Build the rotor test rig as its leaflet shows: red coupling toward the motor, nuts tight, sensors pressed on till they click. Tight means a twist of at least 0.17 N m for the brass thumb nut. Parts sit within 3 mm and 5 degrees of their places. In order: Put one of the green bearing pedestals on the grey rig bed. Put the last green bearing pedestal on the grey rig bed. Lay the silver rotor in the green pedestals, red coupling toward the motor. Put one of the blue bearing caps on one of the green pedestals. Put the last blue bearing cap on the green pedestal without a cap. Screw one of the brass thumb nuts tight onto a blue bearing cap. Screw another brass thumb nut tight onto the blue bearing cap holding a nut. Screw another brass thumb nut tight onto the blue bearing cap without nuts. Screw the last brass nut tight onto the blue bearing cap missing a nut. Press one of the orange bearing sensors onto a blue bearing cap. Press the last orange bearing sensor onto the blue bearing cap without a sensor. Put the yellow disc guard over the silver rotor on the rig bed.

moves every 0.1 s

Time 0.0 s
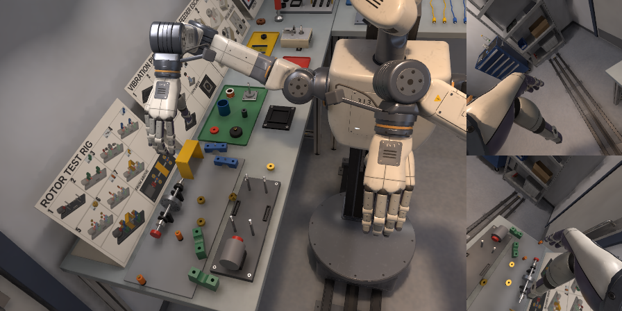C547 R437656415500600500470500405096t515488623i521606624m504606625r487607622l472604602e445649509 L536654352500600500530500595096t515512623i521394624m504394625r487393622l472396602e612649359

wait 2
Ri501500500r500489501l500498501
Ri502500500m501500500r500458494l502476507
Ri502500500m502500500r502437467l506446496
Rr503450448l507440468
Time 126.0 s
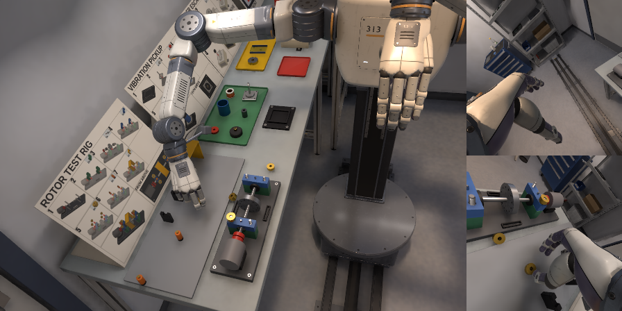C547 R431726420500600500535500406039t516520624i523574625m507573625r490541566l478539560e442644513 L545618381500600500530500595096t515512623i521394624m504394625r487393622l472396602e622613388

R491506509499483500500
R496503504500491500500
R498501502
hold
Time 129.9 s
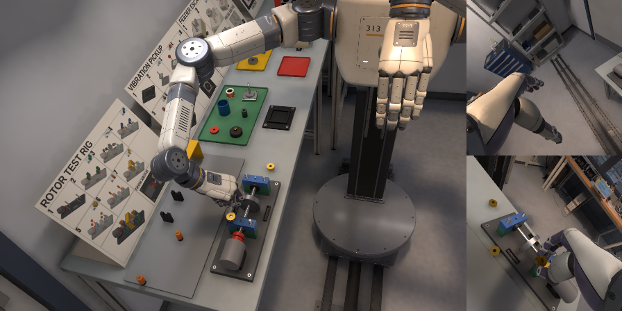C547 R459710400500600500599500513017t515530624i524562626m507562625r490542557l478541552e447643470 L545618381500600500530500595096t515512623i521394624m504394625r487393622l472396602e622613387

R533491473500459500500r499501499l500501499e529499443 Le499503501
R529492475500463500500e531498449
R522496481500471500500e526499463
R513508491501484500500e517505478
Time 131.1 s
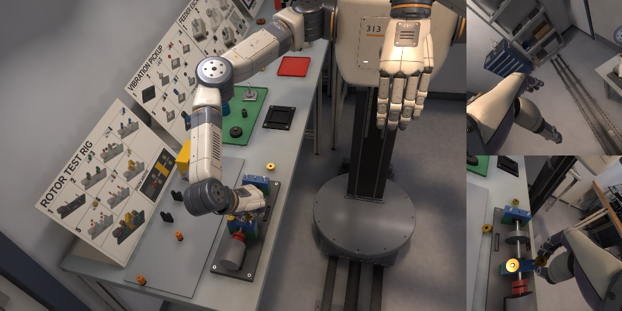C547 R472711389500600500576500565017t515530624i524562626m507562625r489543556l478542551e460644447 L545618381500600500530500595096t515512623i521394624m504394625r487393622l472396602e622613388

R500500500
R500502500
R499505500
R499506500
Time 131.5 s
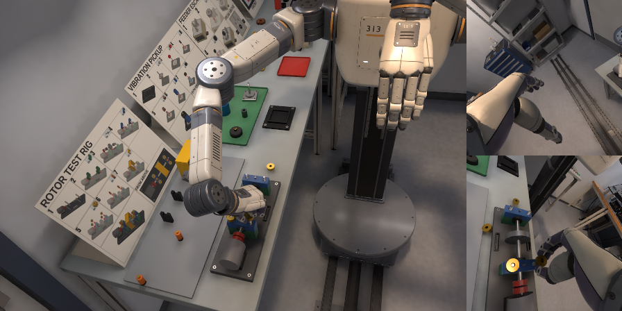C547 R472711389500600500576500565017t515530624i524562626m507562625r489543556l478542551e461645447 L545618381500600500530500595096t515512623i521394624m504394625r487393622l472396602e622613388

R499506500
R500506500
R501506500
R501506500
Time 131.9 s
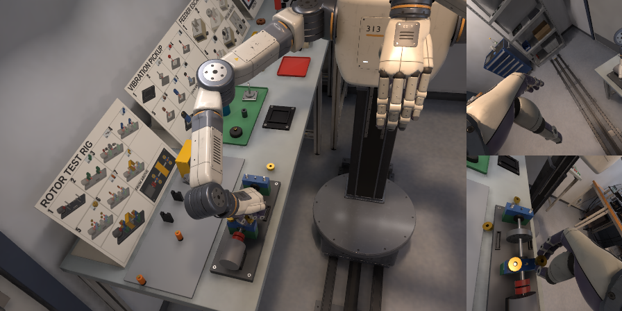C547 R472714389500600500576500565017t515530624i524562626m507562625r489543556l478542551e461646447 L545618380500600500530500595096t515512623i521394624m504394625r487393622l472396602e622613388

R500506500
R499506500
R500504500
Rt503518495i498490497
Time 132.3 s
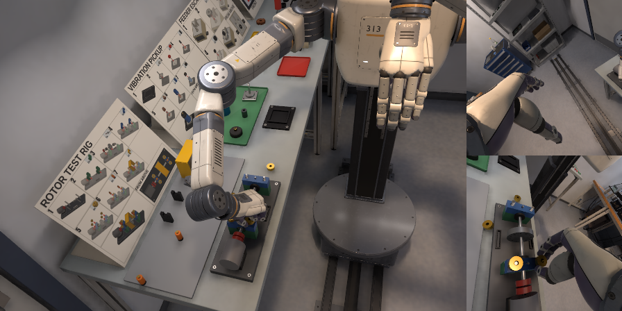C547 R472716389500600500576500565017t515530625i524561625m507562625r489543556l478542551e461647447 L545618381500600500530500595096t515512623i521394624m504394625r487393622l472396602e622613388

R500500500
hold
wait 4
R500500500500510500500t502521493i498489496
R500500500500521500500t502523492i497488496m499490496
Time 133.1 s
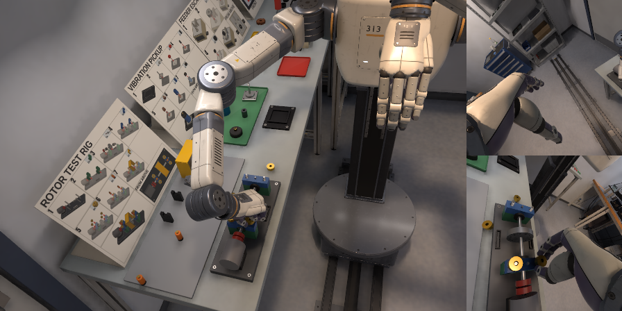C547 R472715389500600500579500562016t516530625i524561626m507561625r489543556l478542551e461647447 L545618380500600500530500595096t515512623i521394624m504394625r487393622l472396602e622613388

R499501500500538500500t502524492
R499501500500551500500t502521493i498489496m499491496e473498540
R500500501500558500500t502518494i499490497m500492497
R500500501499560500500t502520493i498489496m500491496e471492556
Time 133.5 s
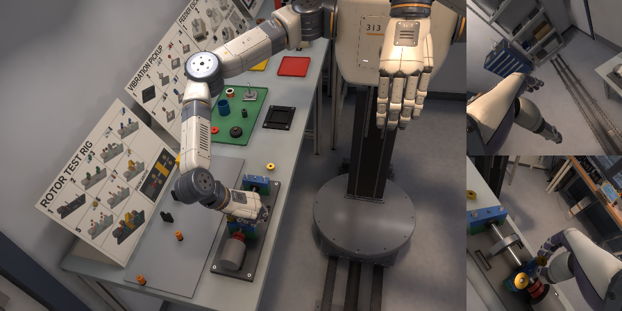C547 R472716389499600501600501503016t515530625i524561625m506562625r489543556l478542551e451647462 L545618381500600500530500595096t515512623i521394624m504394625r487393622l472396602e622613387

R500501500499560499500t502523492i498488496m500490496
R500500500499560499500m499489496e482487549 Le499500501
R500500500499551499500t503524492e488482535
R500501500499541500500
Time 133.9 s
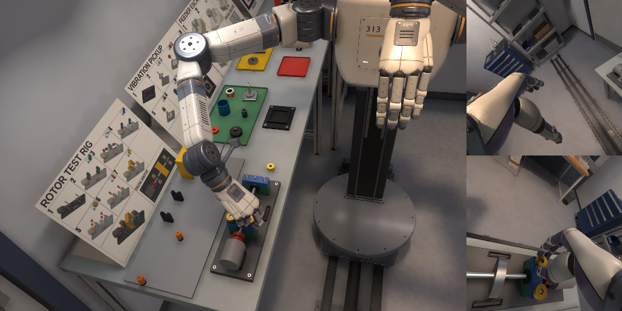C547 R472716389500600501573500431016t515530624i524560625m506562626r489543556l478542551e444642480 L545618381500600500530500595096t515512623i521394624m504394625r487393622l472396602e622613388

R500501500500536500500
R500501500500535500500t503520493i498490496m500490495
R500501500500532500500t503518494i498491497m500491496
R501501500500531500500t503520493i498490497m500490496e499498505
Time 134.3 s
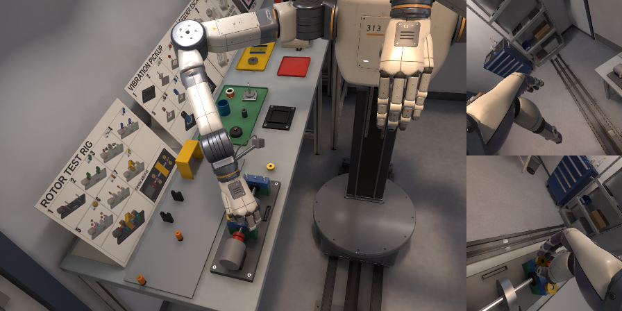C547 R472716389500600500533500406016t515530624i524560625m506562625r489543556l478542551e443636484 L545619381500600500530500595096t515512623i521394624m504394625r487393622l472396602e622613387

R501501500500530499500t503518494i498492497m500491497
R500501501500533499500t504521493i498491497m499490496
R500501500500536500500t505523492i498490496m499489495
R501501500500540500500i498489496m499488495
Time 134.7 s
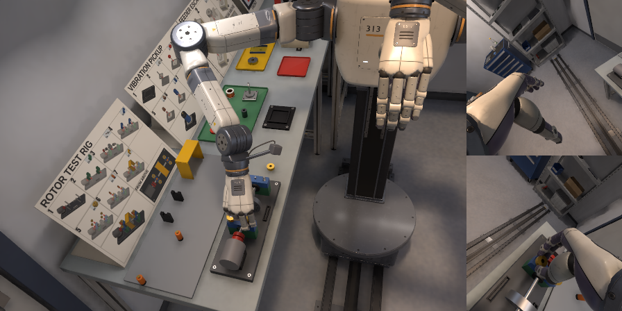C547 R472716389501600500489500401016t515531624i524561625m506562625r489543556l478542551e443638485 L545618380500600500530500595096t515512623i521394624m504394625r487393622l472396602e622613388

R501501500501546500500t504523492
R501501500501553500500
R501501500501559500500e515506454
R501501500501560500500
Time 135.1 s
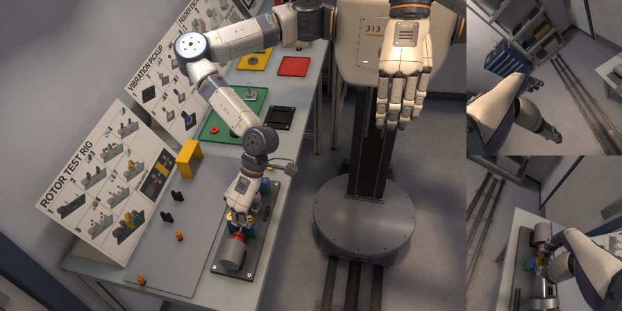C547 R472716389501600499428500431016t515531624i524560625m506562625r489543556l478542551e446641473 L545618381500600500530500595096t515512623i521394624m504394625r487393622l472396602e622613388

R501501500501560500500
R501501500501561500500e526508450
R501501500502561500500
R501501499502560500500
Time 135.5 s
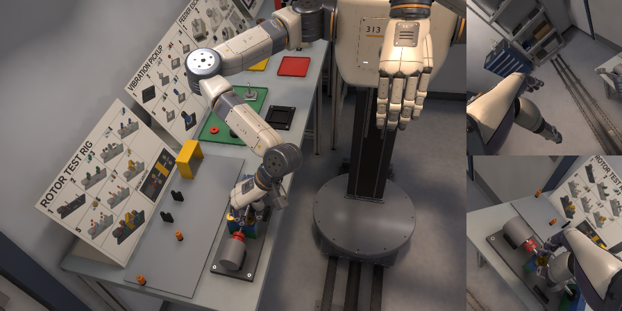C547 R472716389500600498400500506016t515531624i524560625m506562625r489543556l478542551e455644455 L545619381500600500530500595096t515512623i521394624m504394625r487393622l472396602e621614388

R501501500502556499500e524509468
R501501500502549499500e521496474
R502501500501534499500e516489480
R502500500501516500500
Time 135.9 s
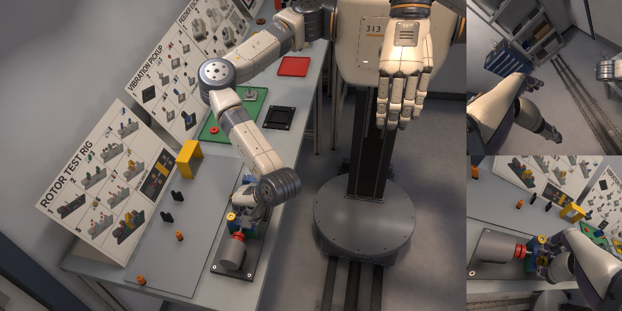C547 R472716389499600499425500566015t515531624i524560625m506562625r489543556l478542551e462644445 L545618381500600500530500595096t515512623i521394624m504394625r487393622l472396602e622613388

hold
hold
R501499499501499499500t502516495i498492497m500492496
R501497499500496499500t500505499i499498499m500497499e499492500
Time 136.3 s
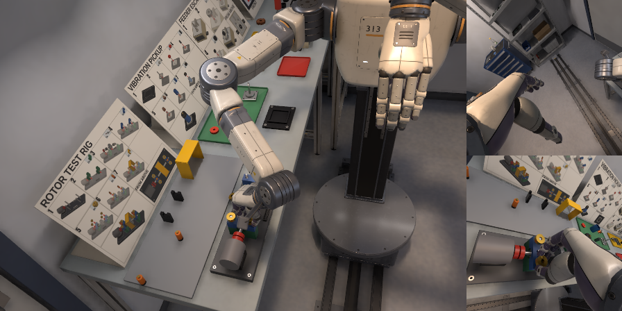C547 R472716389500600500427500569016t515531624i524561625m506562625r489543556l478542551e463644444 L545618381500600500530500595096t515512623i521394624m504394625r487393622l472396602e622613388

R501494500500487499500t500499500i500501500m500501500e497486503
R501492500500477500500t500496500i500503500m500503500e494483507
R501493500500461500500t500495500i500505500m500505500e488482515
R501497501500449500500t500493500i500508500m500508500r500498503l500499501
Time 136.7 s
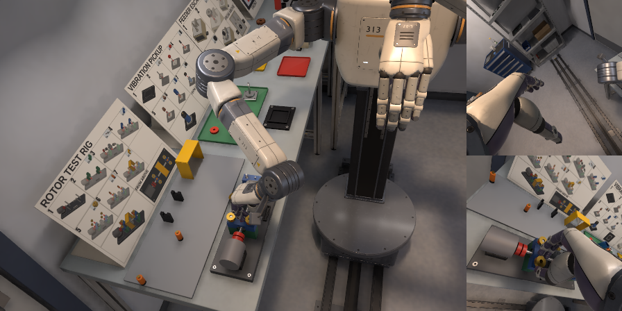C547 R472714389500600500410500543023t515527624i524565625m507566626r489543556l478542551e461638447 L545619380500600500530500595096t515512623i521394624m504394625r487393622l472396602e622613388

R500498501500442500500t500496500i500506500m500505500r500498506l501498505
R499499501500441500500r500499505l501499504
R499500500500441500500l501499506
R500500500500441500500r500500502
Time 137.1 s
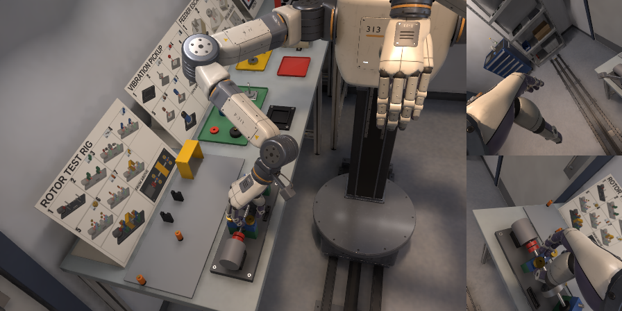C547 R472713389500600500407500464033t515523624i524571625m507571626r490541561l478540556e451634462 L545618381500600500530500595096t515512623i521394624m504394625r487393622l472396602e622613388

R500500501499442500500l500499504e479498549
R500500501499442500500r500500502l500500502
R499500501499447500500r500500502
R499500501500453499500r500500502e492496530
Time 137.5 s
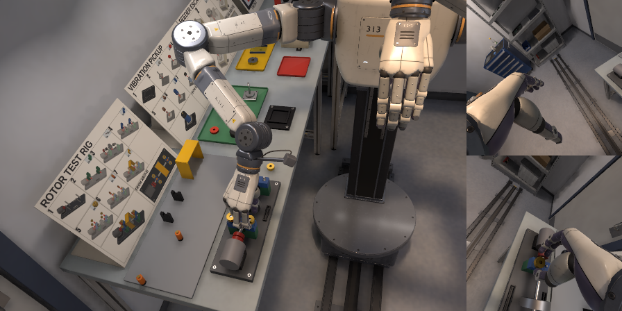C547 R472713389499600501461500408033t515523624i524571625m507571626r490541564l478539559e444634480 L545618381500600500530500595096t515512623i521394624m504394625r487393622l472396602e622613388

R499500500500458499500l501500500
R499500498499464499500r500500501
R498500498499469499500
R498500499500472500500
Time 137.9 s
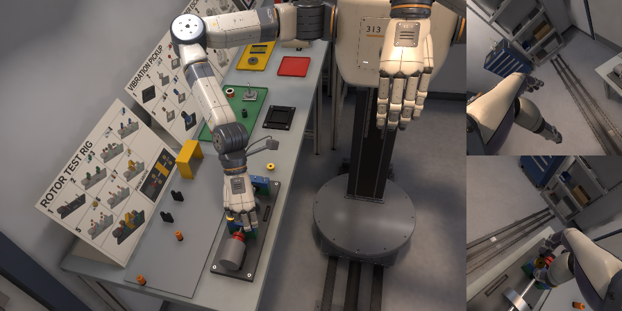C547 R472713389500600500512500401033t515523624i524571625m507571626r490541565l479539559e443632484 L545619380500600500530500595096t515512623i521394624m504394625r487393622l472396602e622613388

R498500500500471500500e499510500
R499500500500470500500e498522500
R499500500500468500500e498529499
R500500500499467500500e501529494 Le499500500
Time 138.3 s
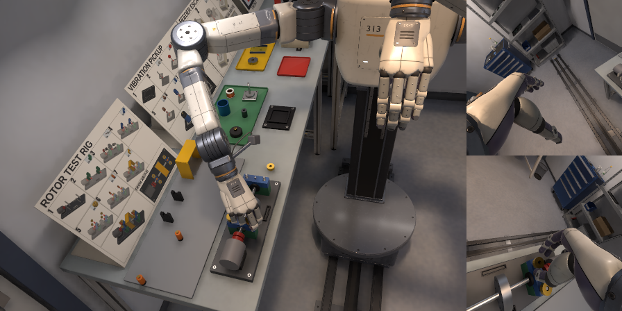C547 R472713389500600501550501414033t515523624i524571625m507571626r490541565l479539559e443639484 L545618381500600500530500595096t515512623i521394624m504394625r487393622l472396602e622613388

R500501500499461500500e504529484
R500500500500452500500
R501500499500445500500
R501500499500442500500e519510449
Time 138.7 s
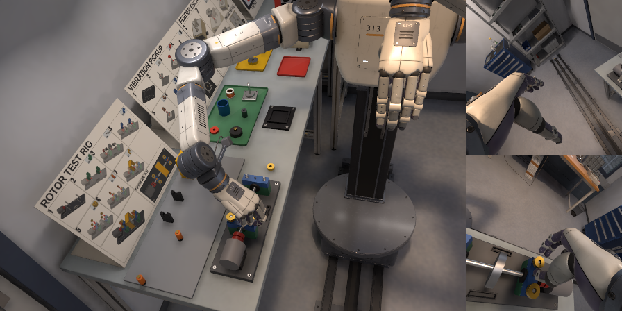C547 R472713389500600500592500460033t515523624i524571625m506571626r490541565l479539559e446648475 L545618381500600500530500595096t515512623i521394624m504394625r487393622l472396602e622613388

R501502499500441500500
R500502500500440501500e528501445
R500504500501444501500e530498450
R500504499501451501500e529495457
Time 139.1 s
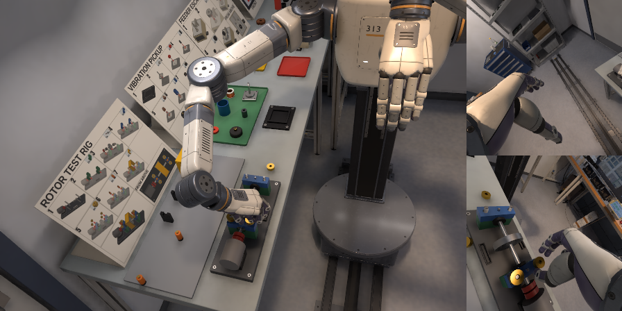C547 R472714389501600499592499538033t515523624i524571625m507571626r490541565l479539559e456650454 L545619380500600500530500595096t515512623i521394624m504394625r487393622l472396602e621614388

R499504499501466501500
R499502500500483502500
R498501501500495502500
hold
